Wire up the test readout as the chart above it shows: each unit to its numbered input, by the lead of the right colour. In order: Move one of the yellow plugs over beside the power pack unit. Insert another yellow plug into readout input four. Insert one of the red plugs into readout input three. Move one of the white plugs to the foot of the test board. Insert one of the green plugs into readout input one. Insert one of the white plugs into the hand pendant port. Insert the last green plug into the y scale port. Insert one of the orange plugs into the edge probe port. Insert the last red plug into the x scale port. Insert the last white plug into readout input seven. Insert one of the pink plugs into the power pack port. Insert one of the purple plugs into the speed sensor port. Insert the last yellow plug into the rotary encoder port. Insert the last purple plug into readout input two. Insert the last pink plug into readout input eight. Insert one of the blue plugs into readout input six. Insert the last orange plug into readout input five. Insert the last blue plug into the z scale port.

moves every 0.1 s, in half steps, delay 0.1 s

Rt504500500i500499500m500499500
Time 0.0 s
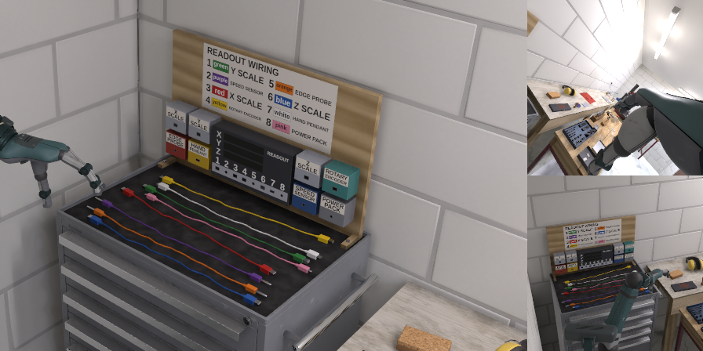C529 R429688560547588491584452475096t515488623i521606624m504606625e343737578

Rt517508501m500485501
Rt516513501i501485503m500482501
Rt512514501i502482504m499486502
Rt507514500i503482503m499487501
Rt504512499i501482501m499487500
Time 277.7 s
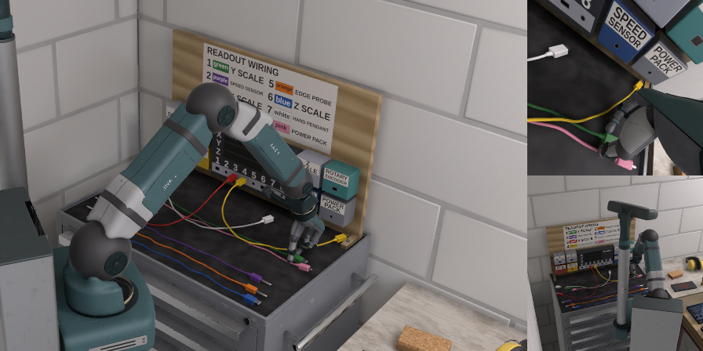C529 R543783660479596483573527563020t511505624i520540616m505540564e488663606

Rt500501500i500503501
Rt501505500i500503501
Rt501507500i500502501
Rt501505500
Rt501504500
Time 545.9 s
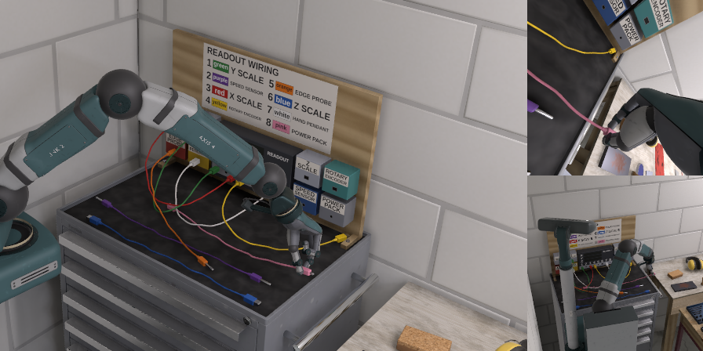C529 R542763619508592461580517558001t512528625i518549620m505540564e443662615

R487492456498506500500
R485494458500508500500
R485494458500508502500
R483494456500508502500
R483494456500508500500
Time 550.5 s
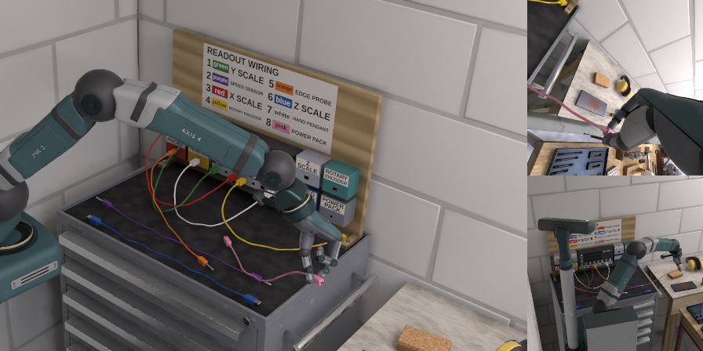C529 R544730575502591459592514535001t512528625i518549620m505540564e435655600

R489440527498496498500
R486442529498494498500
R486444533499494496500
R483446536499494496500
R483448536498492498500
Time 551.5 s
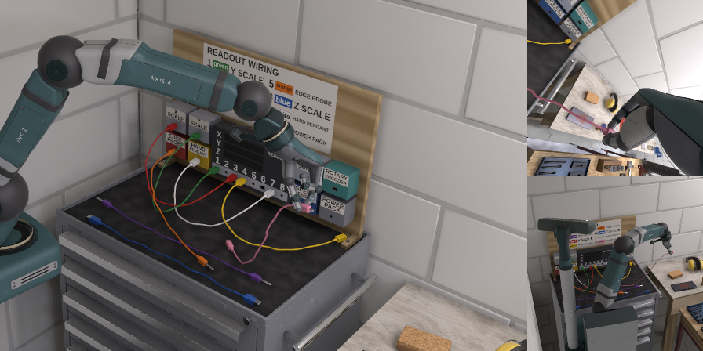C529 R534701595515589457587509548001t512528625i518549620m505540564e416643607

R474456543498490498500
R474456545498490498500
R474456545499490496500
R474458547499490496500
R472458547498488498500
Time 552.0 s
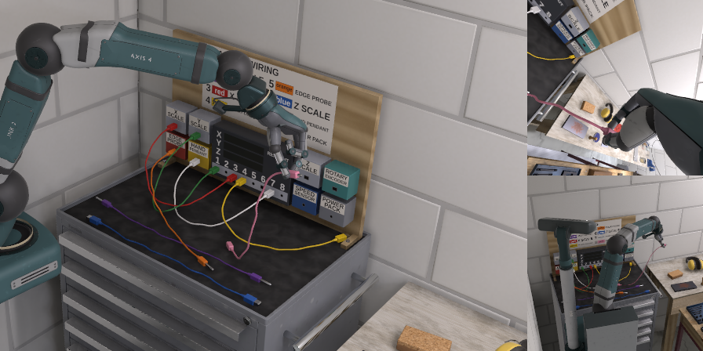C529 R528690605522588457583507555001t512528625i518549620m505540564e406639610

R474458547498488498500
R474458547499490496500
R472458547499490496500
R477466537498492498500
R489482523
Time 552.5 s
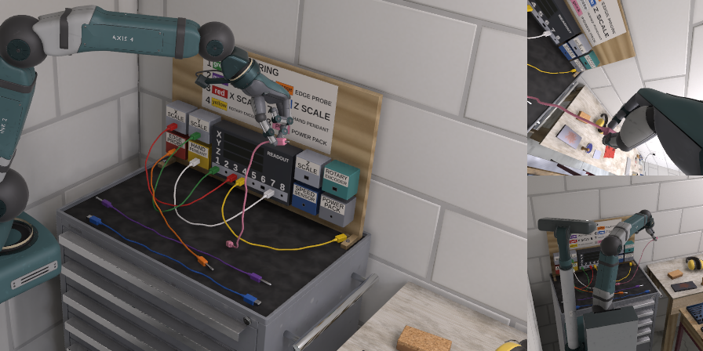C529 R521679617529586458577505564001t512528625i518549620m505540564e398637612

R499498508500498500500
hold
hold
R487482521500496498500
R477466539500490496500
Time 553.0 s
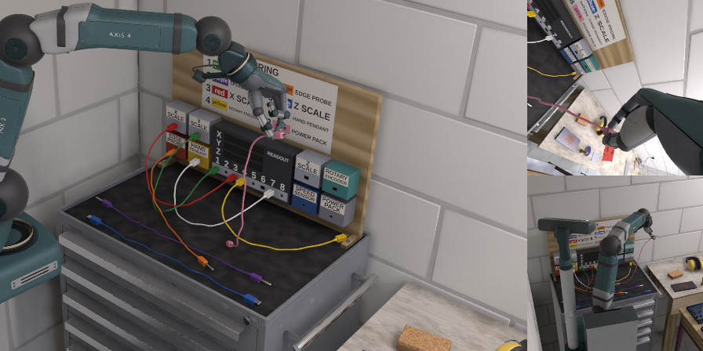C529 R520678619530586459576504565001t512528625i518549620m505540564e396636612

R470462549499488496500
R470464551498486498500
R471468553498486498500
R471468553500486496500
R469472553499486496500
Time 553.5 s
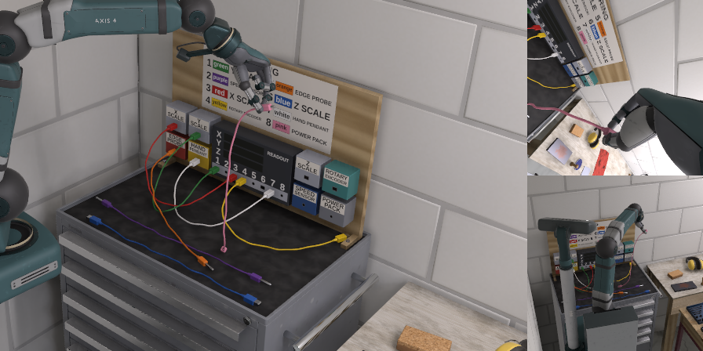C529 R512668632538584462568503574001t512528625i518549620m505540564e389635612

R467474554499484496500
R465478556498484498500
R463482558498484498500
R463486558499482496500
R461488558497480496500
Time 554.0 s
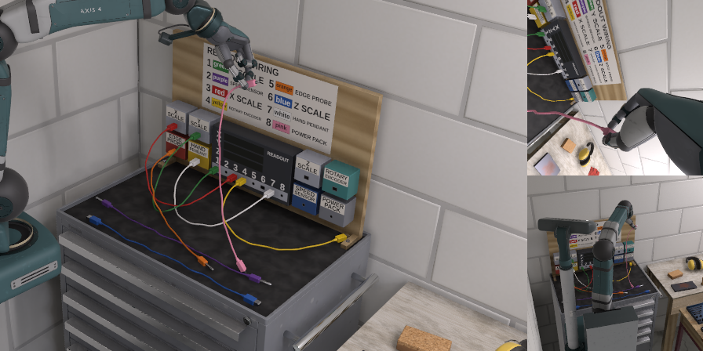C529 R502662648548581467554502584001t512528625i518549620m505540564e383635611

R459490557494478497500
R459492555495478495500
R459494555493476495500
R457492557493474495500
R457494557493474495500
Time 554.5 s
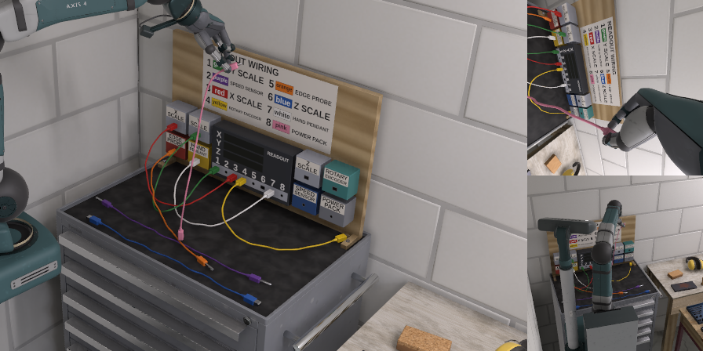C529 R491660663559576473534506594001t512528625i518549620m505540564e377635609

R457496555493474495500
R464498544495478495500
R474500533497484496500
R485502520
hold
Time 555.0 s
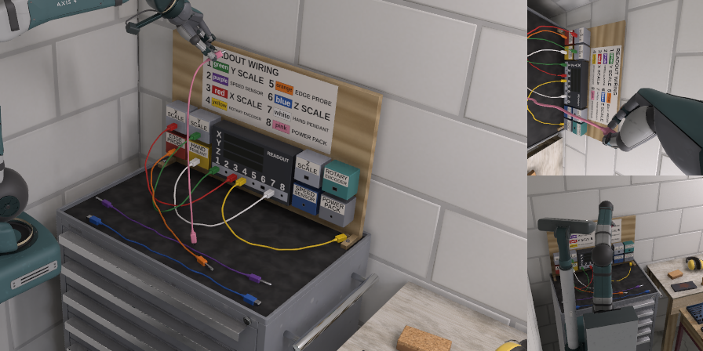C529 R485660671565573479521509597001t512528625i518549620m505540564e375635607

hold
hold
hold
R500498500
hold
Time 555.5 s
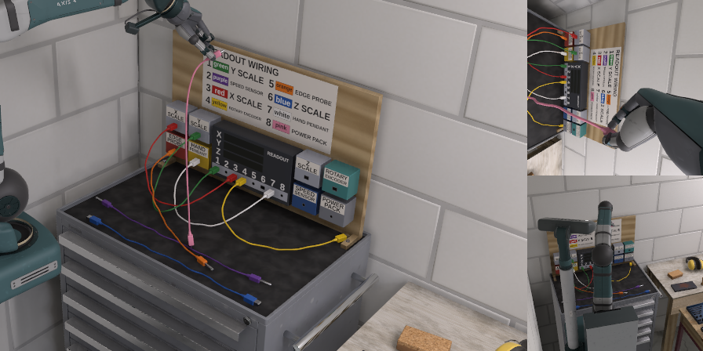C529 R485659672565573479521509597001t512528625i518549620m505540564e375635607

hold
hold
hold
hold
hold
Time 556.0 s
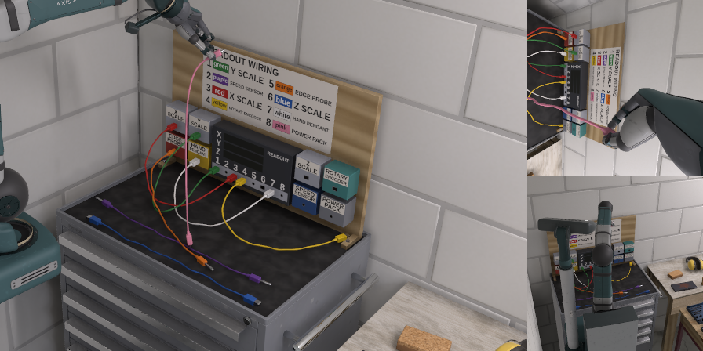C529 R485659672565573479521509597001t512528625i518549620m505540564e375635607

hold
hold
hold
hold
hold
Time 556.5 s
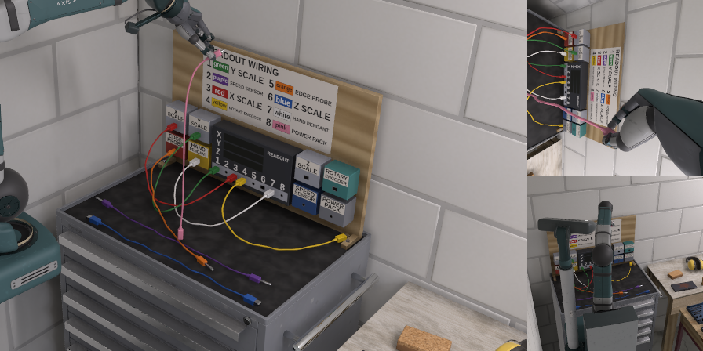C529 R485659671565573479521509597001t512528625i518549620m505540564e375635607

hold
hold
hold
hold
hold
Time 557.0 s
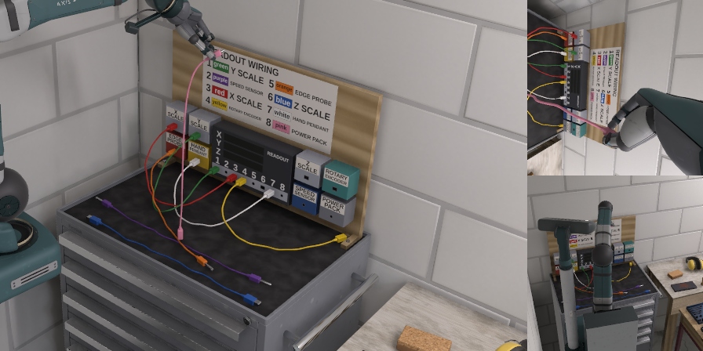C529 R485659671565573479521509597001t512528625i518549620m505540564e375635607

hold
hold
R500500500498498500500
R498498504
R497494510500498500500
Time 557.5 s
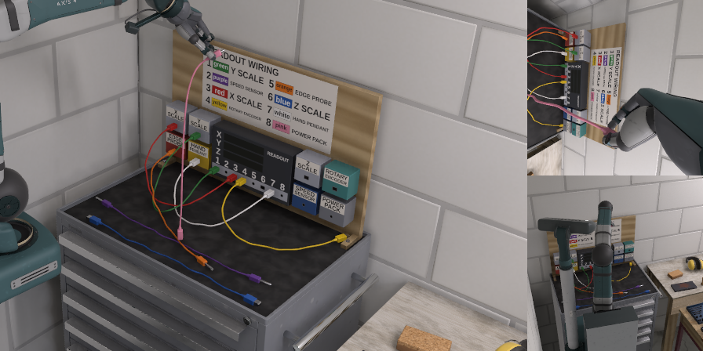C529 R484659672565573479520510598001t512528625i518549620m505540564e375635607

R494492515500496500500
R494490519500496500500
R491490523500494500500
R491492525500494500500
R491496525500494500500
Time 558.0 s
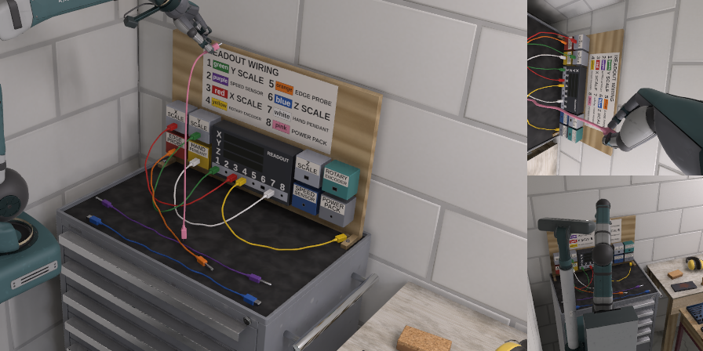C529 R483657677566573482516510598001t512528625i518549620m505540564e377635608

R491498525500494500500
R491498525500494500500
R491500525500494500500
R489502525500494500500
R489504525500494500500
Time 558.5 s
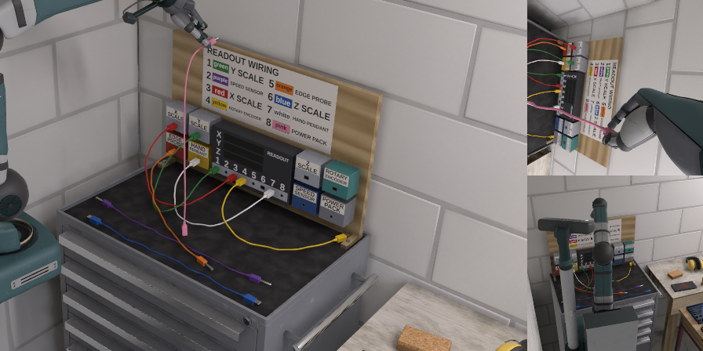C529 R480657684567573486510510599001t512528625i518549620m505540564e378635609

R491504521
R496504516502498500500
R499504508500498500500
hold
hold
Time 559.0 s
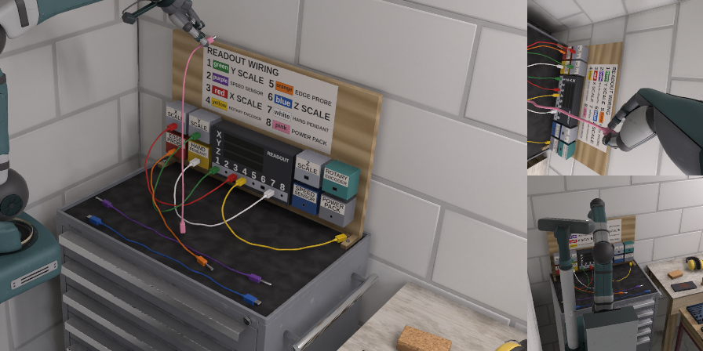C529 R479658687567573487508510599001t512528625i518549620m505540564e379635609

hold
hold
hold
hold
hold
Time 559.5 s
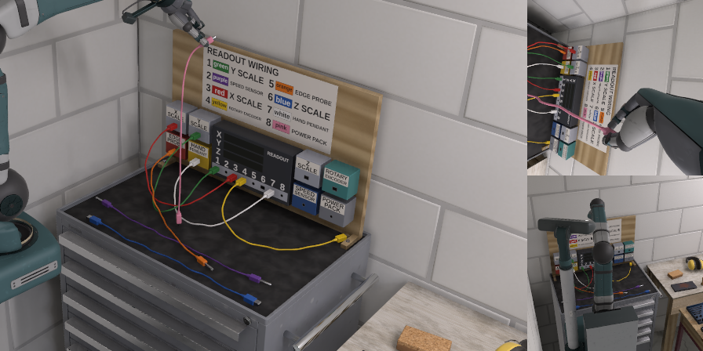C529 R479658687567573487508510599001t512528625i518549620m505540564e379635609

hold
hold
hold
hold
hold
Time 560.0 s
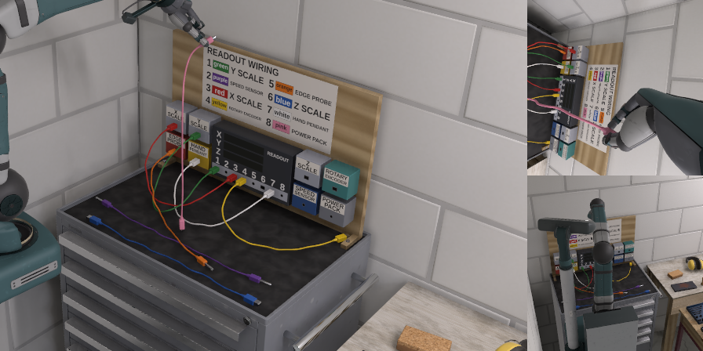C529 R479658687567573487508510599001t512528625i518549620m505540564e379635609

hold
hold
hold
hold
hold
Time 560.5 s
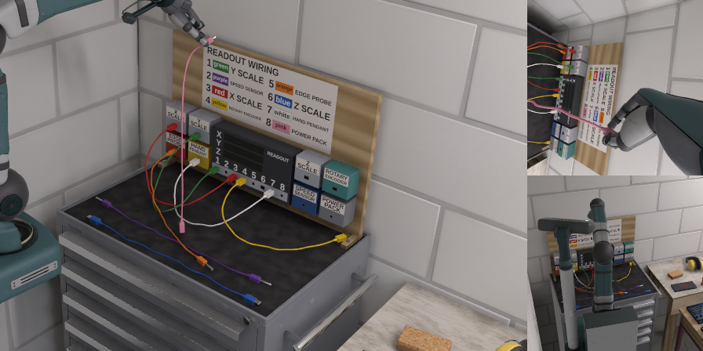C529 R479658687567573487508510599001t512528625i518549620m505540564e379635609

hold
hold
hold
R507508495500502500500
R516518488500504500500
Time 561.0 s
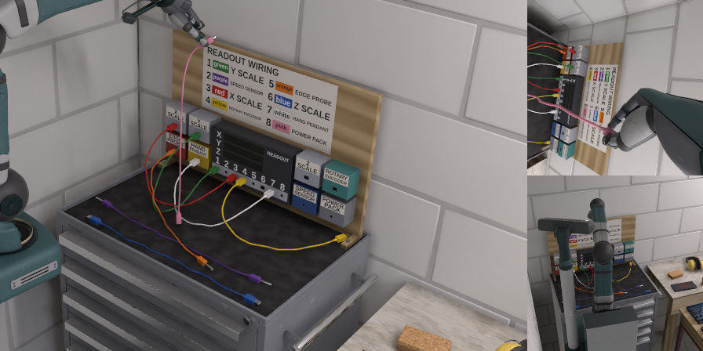C529 R480658687567573487508510599001t512528625i518549620m505540564e379635609

R525530479498506500500
R534538472498508500500
R538540470498508498500
R538540468498508498500
R538538466496508500500
